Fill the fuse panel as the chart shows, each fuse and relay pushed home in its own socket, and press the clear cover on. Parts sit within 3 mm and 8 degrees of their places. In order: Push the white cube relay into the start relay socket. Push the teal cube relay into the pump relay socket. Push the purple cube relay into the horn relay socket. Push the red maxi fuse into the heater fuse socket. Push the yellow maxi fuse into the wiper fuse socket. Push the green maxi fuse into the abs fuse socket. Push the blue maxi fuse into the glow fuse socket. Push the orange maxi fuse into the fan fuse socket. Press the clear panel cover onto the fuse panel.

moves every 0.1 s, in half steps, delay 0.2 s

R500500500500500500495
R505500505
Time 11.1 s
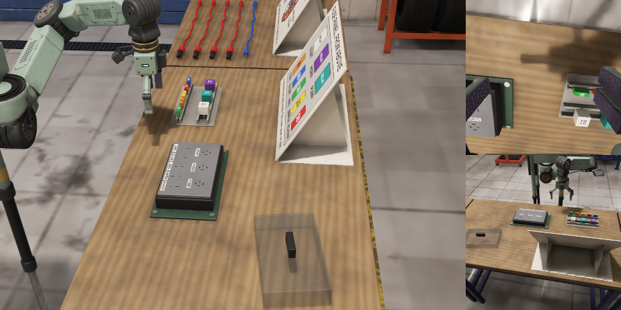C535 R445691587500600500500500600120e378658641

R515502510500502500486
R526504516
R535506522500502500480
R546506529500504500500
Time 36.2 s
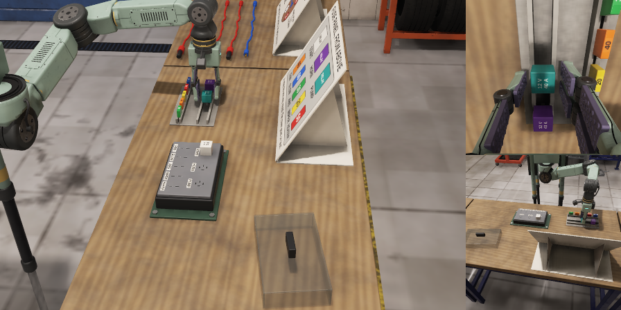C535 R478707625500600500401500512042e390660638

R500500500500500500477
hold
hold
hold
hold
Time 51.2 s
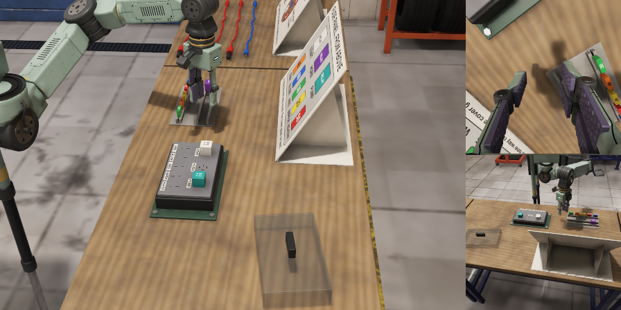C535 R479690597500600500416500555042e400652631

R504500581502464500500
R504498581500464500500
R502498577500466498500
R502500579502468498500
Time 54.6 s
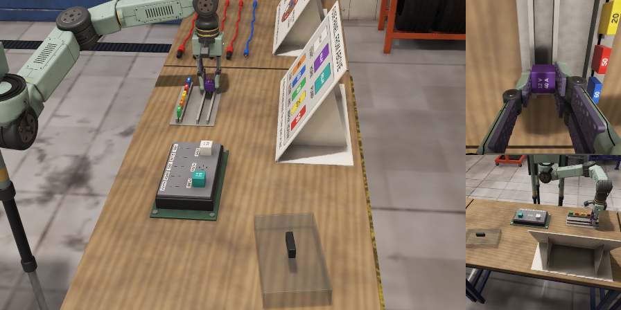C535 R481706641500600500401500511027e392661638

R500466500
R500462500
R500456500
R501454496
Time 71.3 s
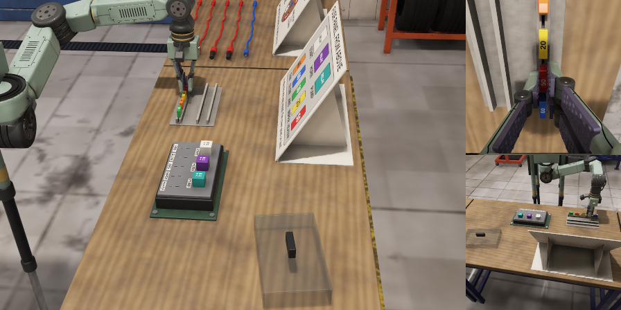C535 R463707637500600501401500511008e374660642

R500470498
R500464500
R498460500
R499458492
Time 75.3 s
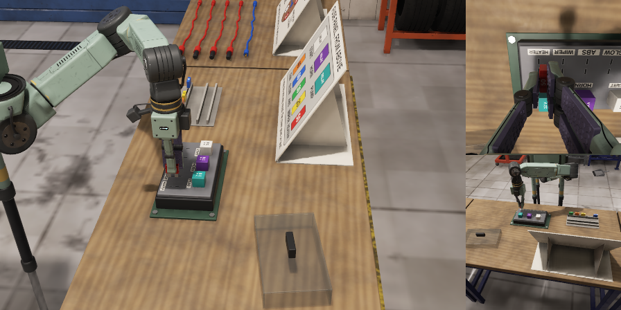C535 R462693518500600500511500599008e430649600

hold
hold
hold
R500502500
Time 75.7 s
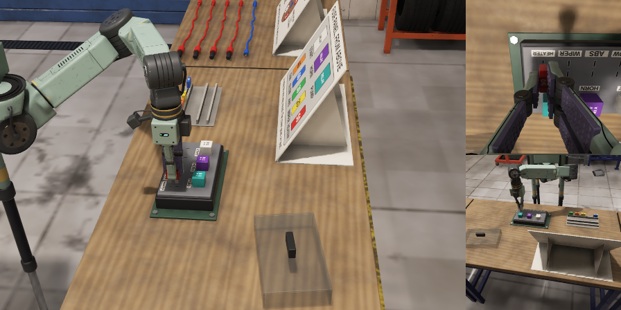C535 R462695517500600500511500599008e430649600

R500504500
R500506500
R500506500
R500506500
R500506500
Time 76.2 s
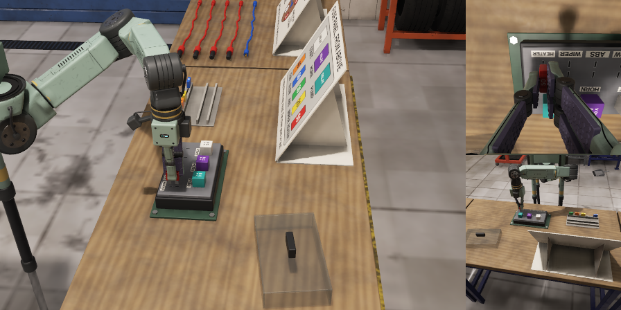C535 R462696517500600500511500599008e430650600

R500506500
R500504500
R500504500
R500504500
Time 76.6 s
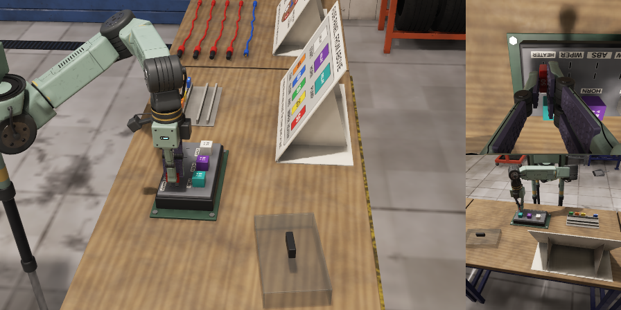C535 R462697517500600500511500599008e430650600

R500506500
hold
hold
R500502500
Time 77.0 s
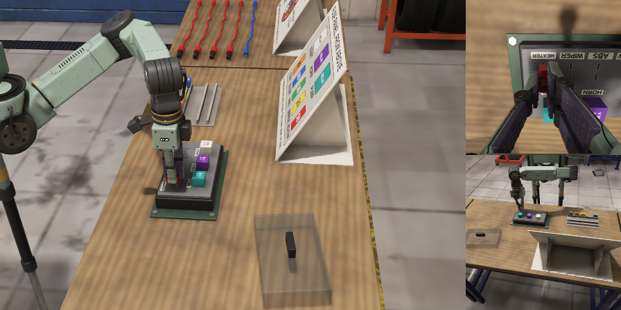C535 R462698517500600500511500599008e431651600

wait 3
R500506500
R500508500
R500510500
R500510500
R500510500
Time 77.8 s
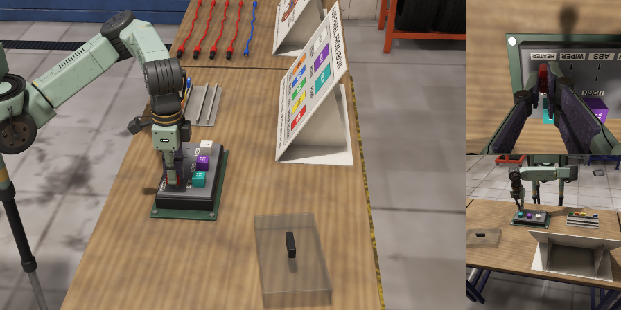C535 R462699517500600500511500599008e431651601

R500512500
R500514500
R500514500
R500516500
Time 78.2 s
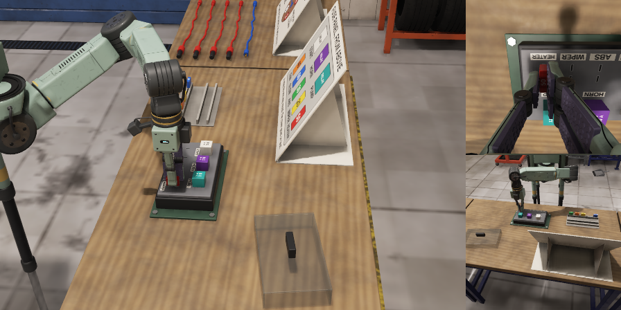C535 R462699517500600500511500599008e431651601

R500516500
R500516500
R500516500
R500518500
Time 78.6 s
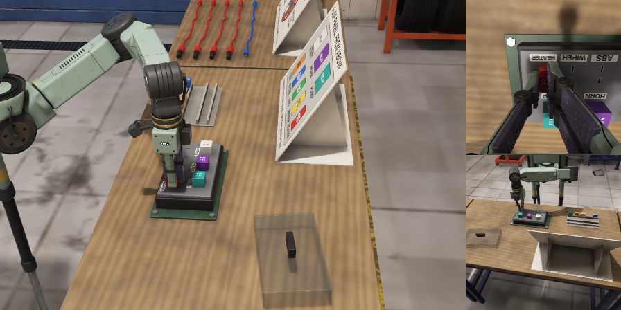C535 R462700517500600500511500599008e431652601

R500520500
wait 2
R500514500
R500510500
R500504500
R500498500
R500496500
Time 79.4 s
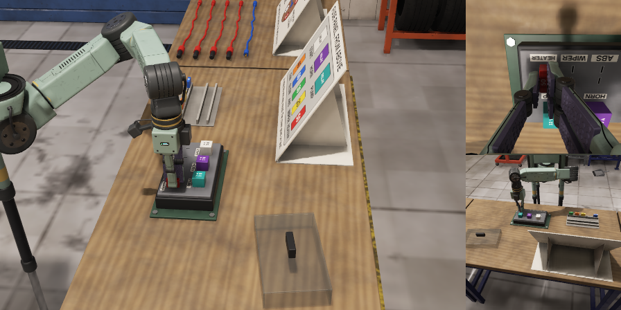C535 R462700517501600500511500599008e431652601

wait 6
R500500500
hold
hold
hold
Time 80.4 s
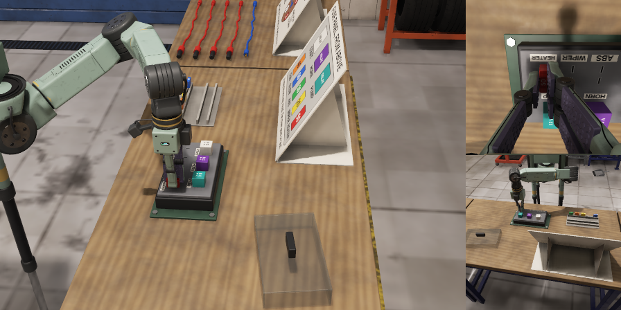C535 R462700517500600500511500599008e431652601

R500500500500500500514
hold
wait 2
R500496500
R500490500
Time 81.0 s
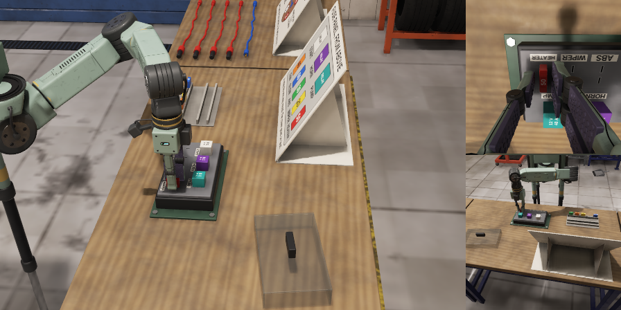C535 R462700517500600500511500599022e431652601

R500482500
R500476500
R500474500
R500478500
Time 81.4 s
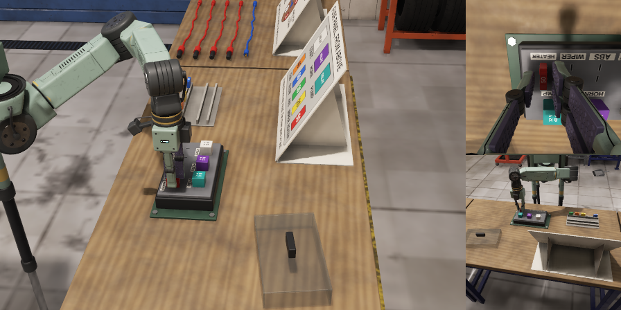C535 R462697517500600500511500599022e431650600

R500484500
hold
hold
hold
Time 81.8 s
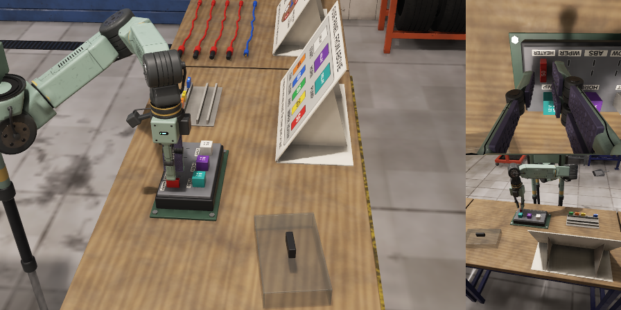C535 R462693517500600500511500599022e430649600

R501496506
R500490512
R499490518500498500500
R500494524500496500500
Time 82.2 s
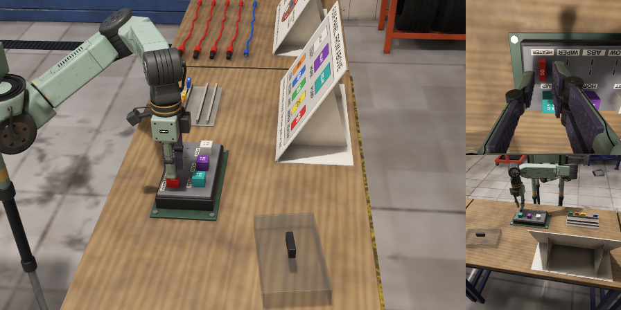C535 R462692518500600500511500599022e430649601

R499496530500490500500
R499498536500484500500
R500500540500480500500
R499500544500478500500
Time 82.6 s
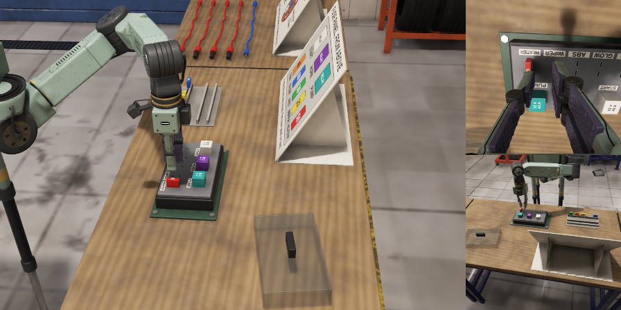C535 R462691526500600500502500600022e426649605

R501500547500478500500
R500500553500476500500
R500500557500472500500e462494537
R499500561500470500500
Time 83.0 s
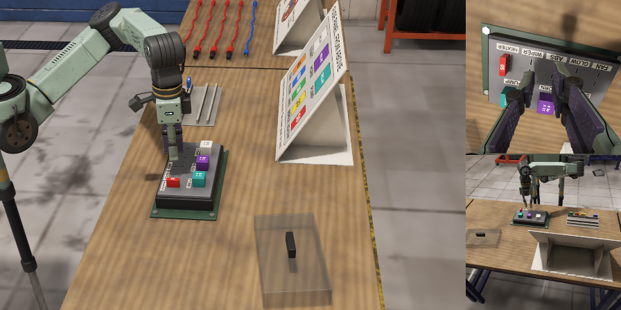C535 R462691536501600500484500599022e420649613

R500500565502470500500
R500502567502470502500
R500500567500468502500
R501500573500466500500
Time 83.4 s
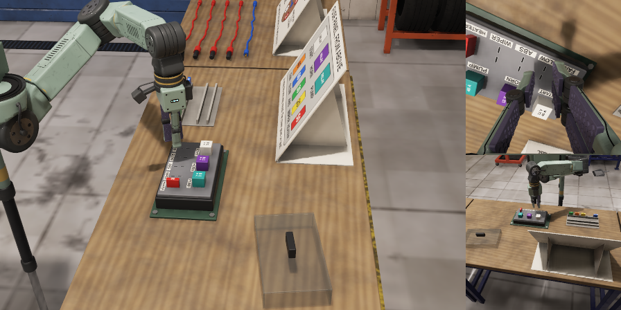C535 R462691548500600500465500594022e411649621

R501500573500466500500
R501500573502464500500e449494527
R499500575502464500500
R499500577500464500500
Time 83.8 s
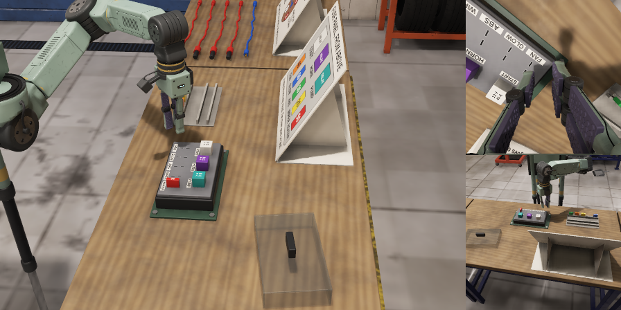C535 R462691564500600500442500582022e401649628

R500500579500464500500
R502500579502464500504
R502500577502462500500
R501500575500464500500e460494512
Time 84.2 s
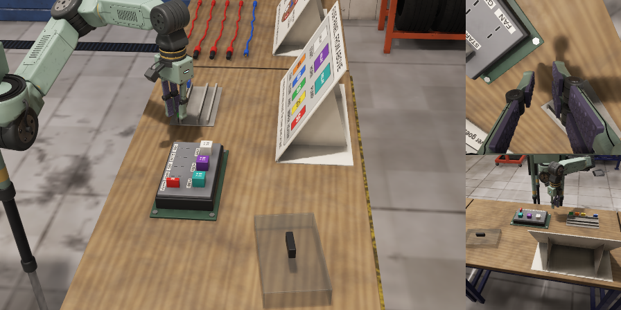C535 R462691581500600500422500563022e391649633

R501502577500464500496
R501500575500464500500e473514516
R501500573502464500500e483530520
R501500571502466500500
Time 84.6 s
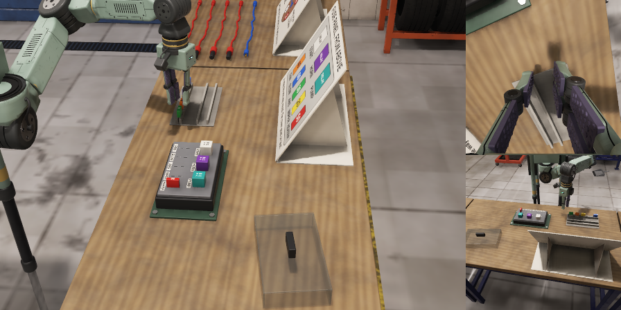C535 R462692597500600500408500540023e383650636

R499500571502468500500
R500500567500470500500
R501500563500478500500
R499502561502488500504
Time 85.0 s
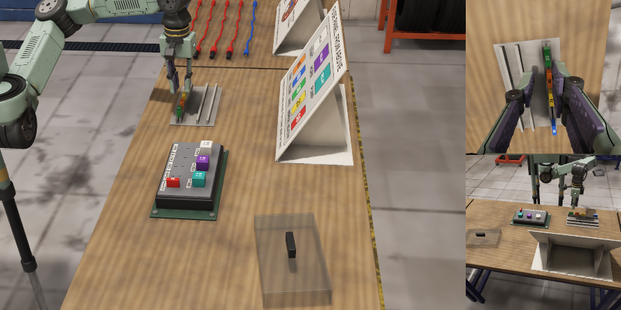C535 R462691612500600500401500517023e379653638

R500508555
R501518547
R501530533500500498497
R499538520
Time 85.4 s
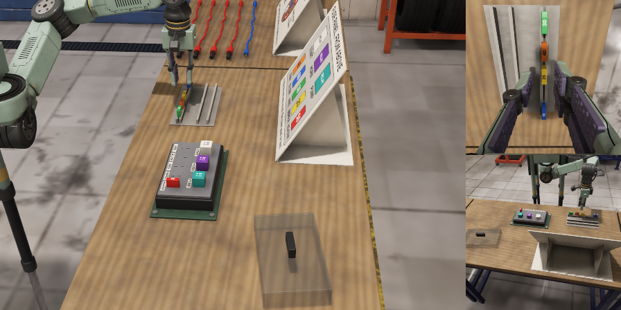C535 R462693624500600500401500511027e377655640

R499540510
R499536504
R500532502
R500528500
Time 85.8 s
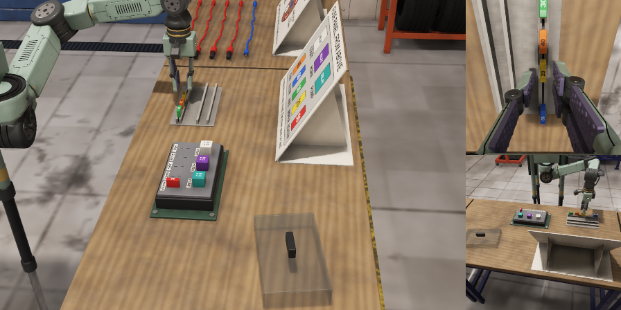C535 R462702627500600500401500511024e375659642

R500524498
R500518500
R500510500
R500504500
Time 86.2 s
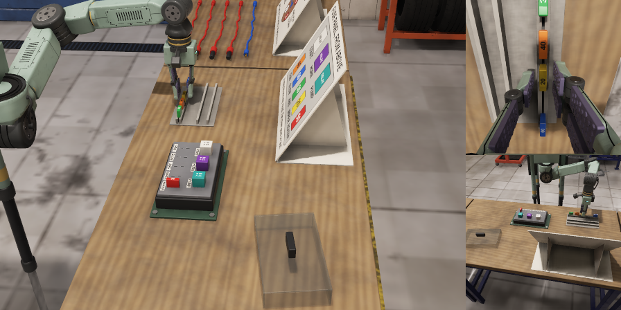C535 R462707627500600500401500511024e374662643

hold
hold
R500500500500500502476
hold
R500500500500500500500
